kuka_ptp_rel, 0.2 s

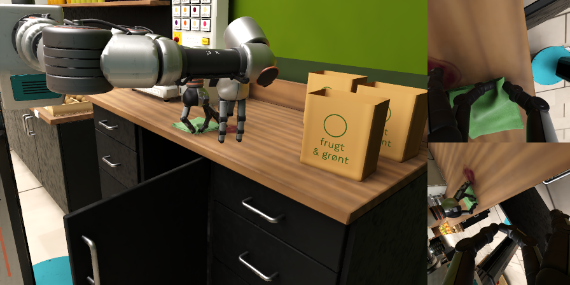R joints 80 91 -83 93 -53 78 -79, 458 -464 1038, 15 60 -79, -20 -76 -62, 0, tips 0 -9 145, 23 91 138, 0 6 146, -23 91 138. L joints 86 -14 -96 54 -91 79 -121, 523 -188 898, 3 -6 -100, -99 15 -4, 12, tips 0 16 143, 23 -95 135, 0 -14 145, -23 -96 135. Torso joints 681. Base. Camera 6 -1209 1264, 47 82 -34, 87 -49 2

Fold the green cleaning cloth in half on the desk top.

R: PTP_REL {A1 0.01, A2 0.05, A3 0.01, A4 0.06, A5 0.00, A6 0.00, A7 0.01}
R: SET_thumb({thumb_x 0.0, thumb_y -0.8, thumb_z -1.0})
R: SET_middle({middle_x 0.0, middle_y 1.0, middle_z -0.2})
L: PTP_REL {A1 0.04, A2 -0.08, A3 0.05, A4 -0.30, A5 0.04, A6 0.05, A7 -0.22}
L: GRIP(32.8)
L: SET_thumb({thumb_x 0.0, thumb_y 3.3, thumb_z 0.5})
L: SET_index({index_x 0.0, index_y -1.6, index_z -2.0})
L: SET_middle({middle_x 0.0, middle_y -2.3, middle_z 0.1})
L: SET_ring({ring_x 0.0, ring_y -1.3, ring_z -2.4})
